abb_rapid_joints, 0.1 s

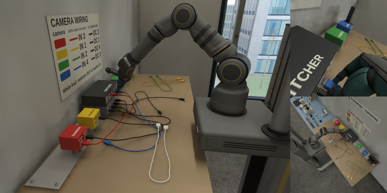R joints 23 42 13 96 102 -42 -32, 558 -209 94, 39 -3 -92, -7 -100 0, 4, tips 12 28 105, 13 51 106, 6 38 53. Torso joints 593. Base. Camera 280 740 495, 13 -90 -41, -99 -14 1
MoveAbsJ [23.4,42.4,13.1,95.7,102.2,-41.6,-32.1], vmax, fine, tool0;
g_MoveTo 4.1;
Set_thumb [11.9,27.7,104.7];
Set_index [12.9,50.7,106.1];
Set_middle [5.8,38.1,52.8];
Set_torso [593.1];
Set_base [0.0,0.0,0.0];

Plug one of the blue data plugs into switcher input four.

MoveAbsJ [23.1,43.6,13.4,93.8,102.5,-42.0,-32.8], vmax, fine, tool0;
g_MoveTo 0.0;
Set_thumb [15.9,50.7,96.2];
Set_index [16.9,28.7,96.6];
Set_base [0.1,0.0,0.0];
